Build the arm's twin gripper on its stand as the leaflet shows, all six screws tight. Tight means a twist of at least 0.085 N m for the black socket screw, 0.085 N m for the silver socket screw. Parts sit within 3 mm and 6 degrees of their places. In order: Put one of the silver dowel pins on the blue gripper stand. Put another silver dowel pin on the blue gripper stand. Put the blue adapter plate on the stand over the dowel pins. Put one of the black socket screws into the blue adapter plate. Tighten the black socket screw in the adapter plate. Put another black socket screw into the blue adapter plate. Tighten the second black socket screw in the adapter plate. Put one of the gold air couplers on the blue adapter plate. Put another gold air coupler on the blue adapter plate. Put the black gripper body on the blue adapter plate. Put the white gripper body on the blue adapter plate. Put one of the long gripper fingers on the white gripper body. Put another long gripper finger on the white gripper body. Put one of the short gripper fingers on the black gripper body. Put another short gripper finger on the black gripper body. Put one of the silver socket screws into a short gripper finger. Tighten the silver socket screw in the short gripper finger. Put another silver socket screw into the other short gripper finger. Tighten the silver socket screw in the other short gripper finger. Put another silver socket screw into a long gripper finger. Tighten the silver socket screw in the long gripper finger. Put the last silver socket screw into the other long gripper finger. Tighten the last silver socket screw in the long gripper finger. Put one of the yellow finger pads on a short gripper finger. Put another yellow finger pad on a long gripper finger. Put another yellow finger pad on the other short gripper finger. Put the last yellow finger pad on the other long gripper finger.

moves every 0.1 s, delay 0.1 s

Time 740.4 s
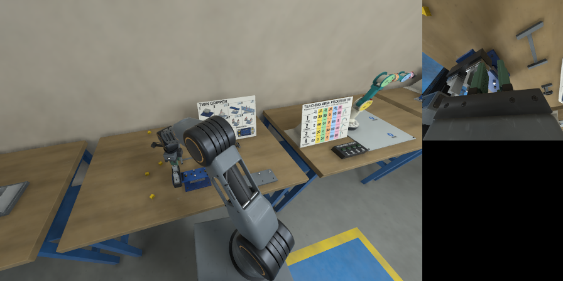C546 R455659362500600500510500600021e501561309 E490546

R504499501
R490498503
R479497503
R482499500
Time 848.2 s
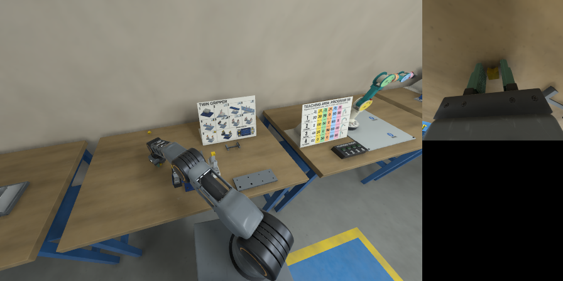C546 R419691383483598511557500582026e482607323 E490546

R500500500
hold
hold
R500498499
R500489496500501500500
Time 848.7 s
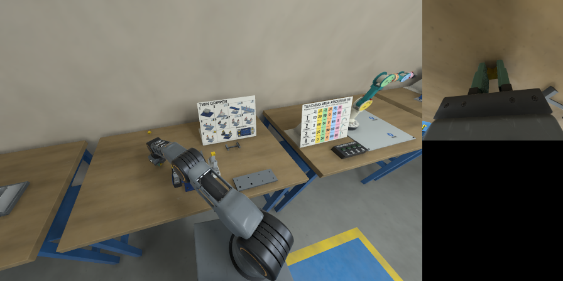C546 R419691383483598511557500582019e482607323 E490546

R501477492500503500500
R502468481500506500500
R504464470499508500500
R506462464499511499500
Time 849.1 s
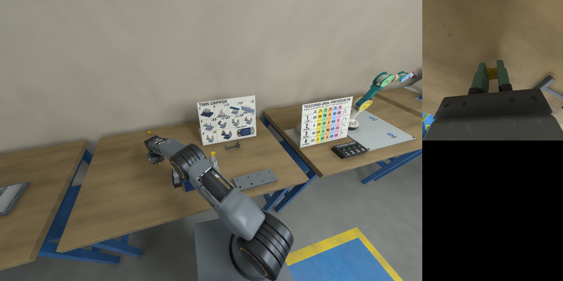C546 R419683379483598512560500580019e483596320 E490546

R510462463499513499500
R513463463499514499500
R517464464499515499500
R522465467499515499500
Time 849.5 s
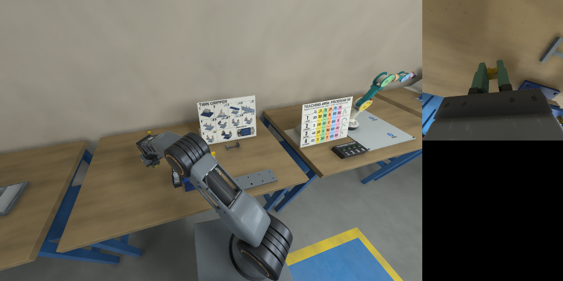C546 R423667364486598514573500568019e486575310 E490546

R526465469500515499500
R532466472500516499500
R536468475500515500500
R540472479500514500500
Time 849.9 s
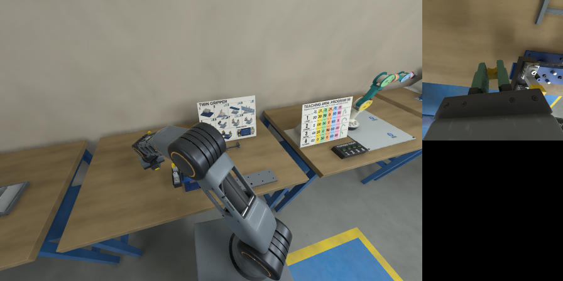C546 R433652351490598517587500550019e496558299 E490546

R543477483500513499500
R542486489500510499500
R537496493500508500500
R525507497500505500500
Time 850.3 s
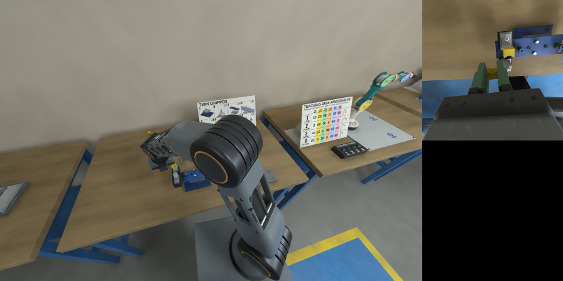C546 R450643343493598520594500534019e510547290 E490546

R513514499500503499500
R505511500
hold
R501500500
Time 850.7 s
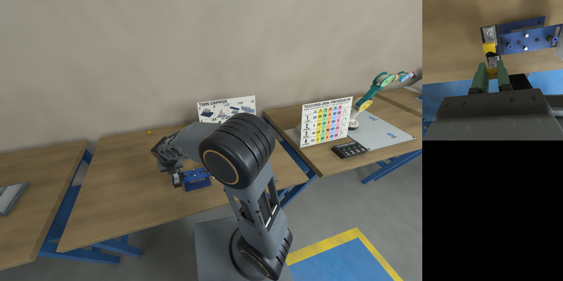C546 R458646342495598520596499529019e512546289 E490546

hold
hold
R499502502500499500500
R499504503
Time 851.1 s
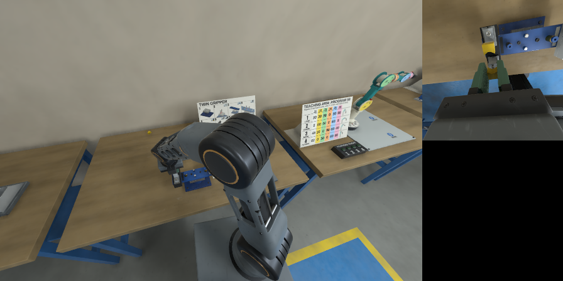C546 R458646342495598520596499529019e512546289 E490546

R499505503501499501500
R499506501
R500507500
R500509500
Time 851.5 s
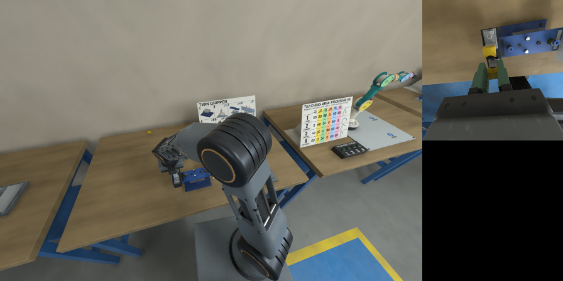C546 R457648343494598521595500530019e511546290 E490546

hold
hold
hold
R500505500
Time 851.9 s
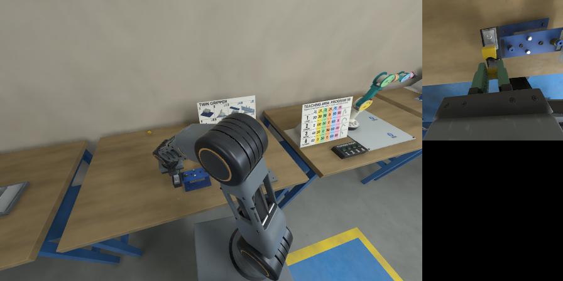C546 R457650343494598520595500530019e510547291 E490546

R500509500
hold
hold
hold
R501510500500500500522
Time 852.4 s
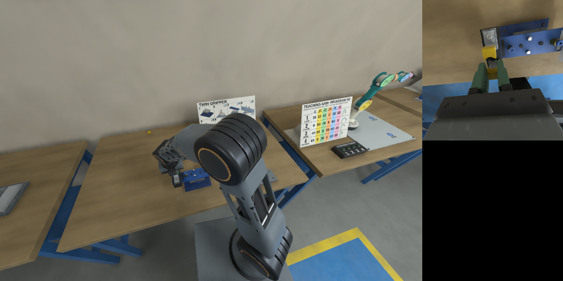C546 R457651344493598521595500530019e510547292 E490546

hold
hold
R499505502
hold
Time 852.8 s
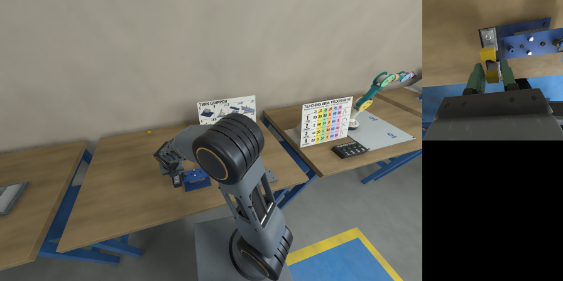C546 R458653343494598520595500530037e509548292 E490546

R500498500500500500500
R500494500
R500483500
R503472500500499500500
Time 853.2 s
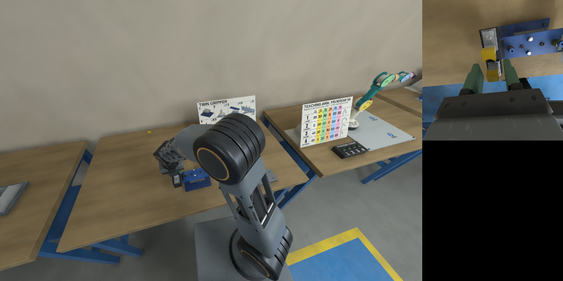C546 R457651343494598520595500530041e510547292 E490546

R507468502500498499500
R517470506500496497500
R532476510500495496500
R545483514500493495500
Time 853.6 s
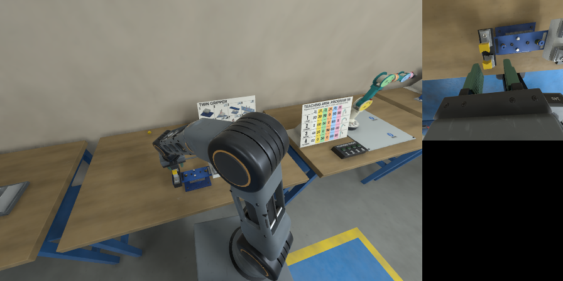C546 R462639345495598520594497534041e516544287 E490546

R552490516500492494500
R555496516499491493500
R555500516499490493500
R556503517499489492500
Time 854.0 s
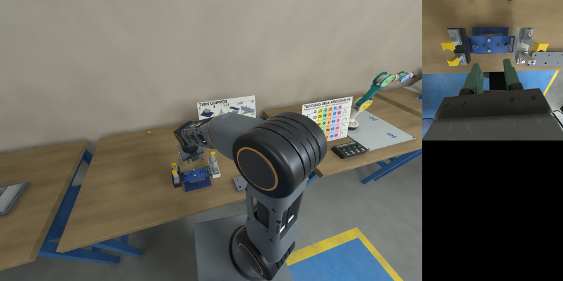C546 R484635351501598519589490545041e525541284 E490546

R555505517499489491500
R554506517499489491500
R555507517499488491500
R555508516498488491500
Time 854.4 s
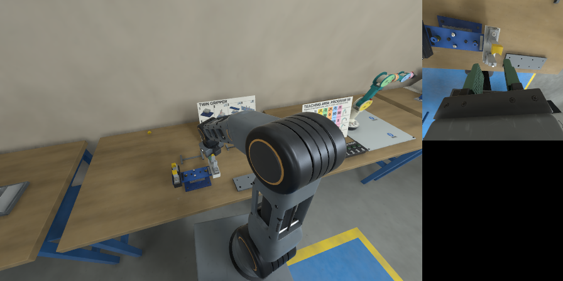C546 R507636359509598518578482560041e530540284 E490546

R555509516498487490500
R556510517498487490500
R556510517497487490500
R555511517496486490500
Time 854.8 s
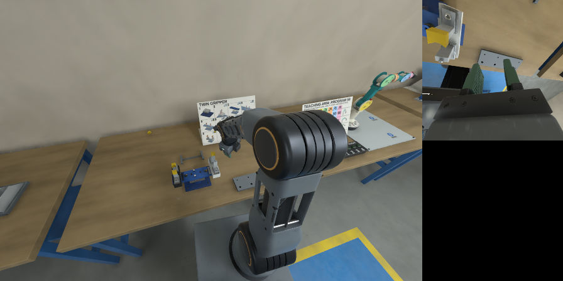C546 R530640365518597517563475574041e533541288 E490546

R554511516496486490500
R555511517496486490500
R556512517496486490500
R555512517496487490500
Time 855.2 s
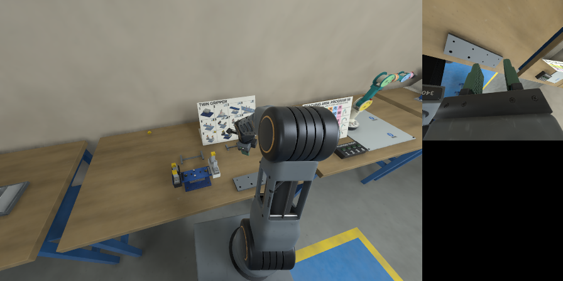C546 R552645372527595516543473586041e537544297 E490546

R554512517495487490500
R554512516494487490500
R555513517494487491500
R555514517495487491500
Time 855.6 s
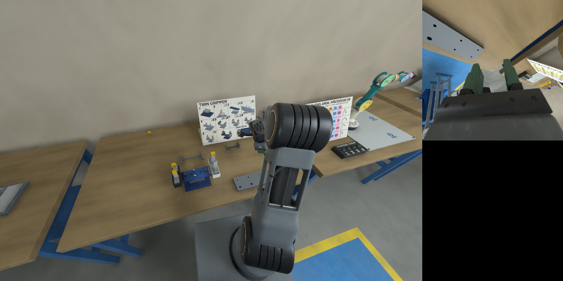C546 R575650379537592514523476594041e544548306 E490546

R554514517495488491500
R553513516494489491500
R553513517494489491500
R553514517494489492500
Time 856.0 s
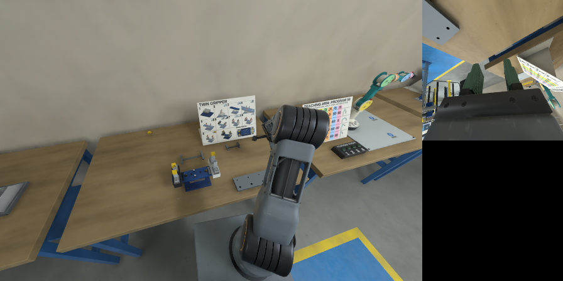C546 R598655386545588513504483598041e553556315 E490546

R554515517494490493500
R554515516495491493500
R553515516495492493500
R552515516495492494500
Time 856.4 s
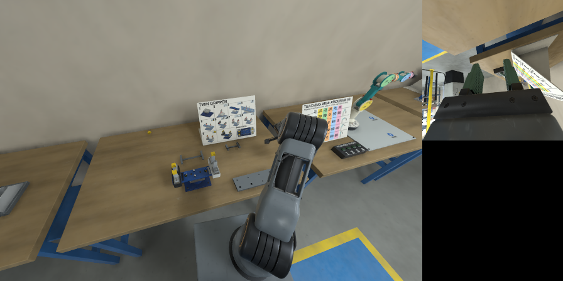C546 R620661392551585513489492599041e563567323 E490546

R553515517495493494500
R548514515496494495500
R538512512498495496500
R525508508499497498500
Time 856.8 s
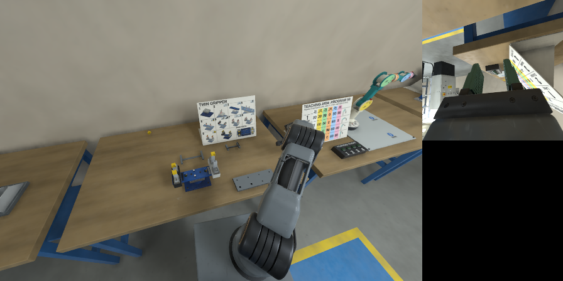C546 R640667398556582512480500598041e573582329 E490546

R511504504
hold
hold
R500501501
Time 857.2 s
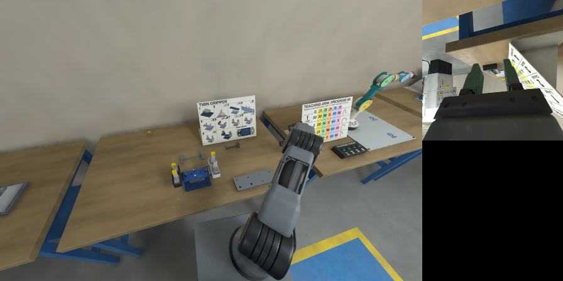C546 R645668400557582512478501598041e577588330 E490546

hold
hold
B500500502
B500500508
B500500518
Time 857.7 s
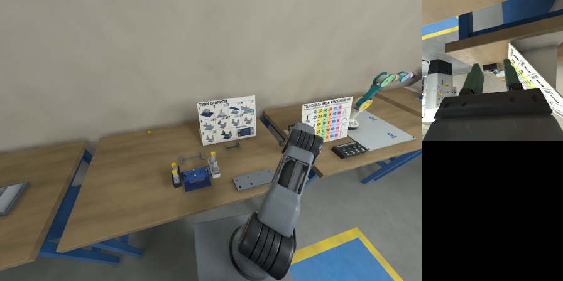C546 R645668400557581512478501598041e576588330 E490546

B500500529
R499500500 B500500539
R499500501 B500500547
B500500554
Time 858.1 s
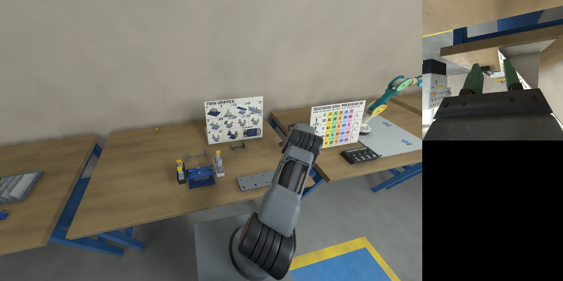C546 R645668400557581512478501598041e576588330 E490546

R499500500 B500500561
R499499500 B500500569
R499499501500499499500 B500500574
B500500578
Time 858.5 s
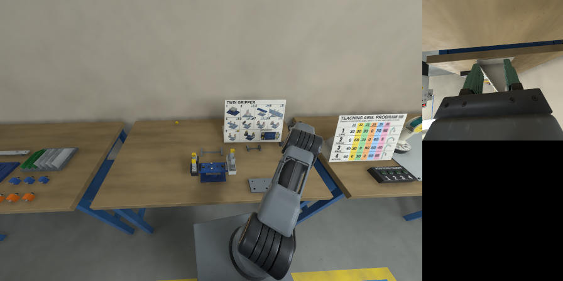C546 R644668400557581512478501598041e576588330 E490546

B500500581
R499500500 B500500583
B500500585
B500500585
